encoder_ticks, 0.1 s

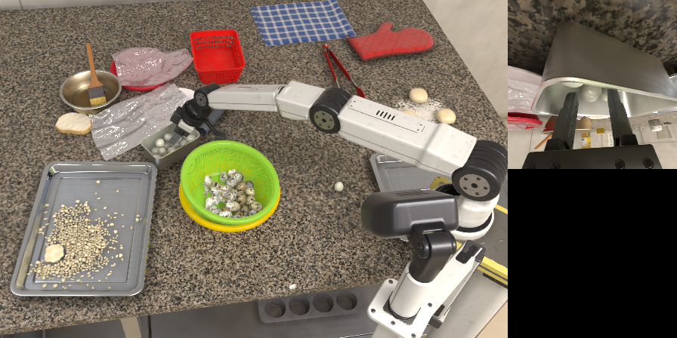R joints -3 88 29 16 36 -30, 835 69 56, 46 19 -87, -38 92 0, 31. Camera 105 828 1134, 35 -55 -76, -82 -57 5
2014,3044,2373,2231,2461,1704,31

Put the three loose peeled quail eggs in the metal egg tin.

2014,3038,2380,2232,2460,1704,37
